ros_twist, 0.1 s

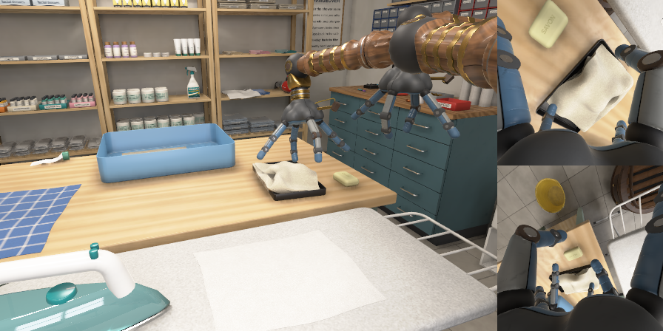R 678 -73 182, 0 0 -100, -34 94 0, 75, tips 0 -47 179, 146 0 158, 0 47 179, -146 0 158. L 819 144 81, -32 3 -95, -94 7 32, 167, tips 0 93 179, 144 0 160, 1 -94 179, -146 0 158. Camera -67 622 424, 89 -29 -35, -32 -95 -2

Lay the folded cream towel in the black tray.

right_twist: {linear: {x: -0.004, y: -0.001, z: 0.003}, angular: {x: 0.00, y: 0.00, z: 0.00}}
right_gripper: {position: 0.075}
right_thumb: {thumb_x: 0.000, thumb_y: 0.000, thumb_z: 0.000}
right_index: {index_x: 0.000, index_y: 0.000, index_z: 0.000}
right_middle: {middle_x: 0.000, middle_y: 0.000, middle_z: 0.000}
right_ring: {ring_x: 0.000, ring_y: 0.000, ring_z: 0.000}
left_twist: {linear: {x: 0.025, y: 0.002, z: 0.017}, angular: {x: -0.02, y: -0.15, z: 0.00}}
left_gripper: {position: 0.155}
left_thumb: {thumb_x: 0.000, thumb_y: -0.060, thumb_z: 0.000}
left_index: {index_x: 0.000, index_y: 0.000, index_z: 0.000}
left_middle: {middle_x: -0.007, middle_y: 0.055, middle_z: 0.000}
left_ring: {ring_x: 0.000, ring_y: 0.000, ring_z: 0.000}
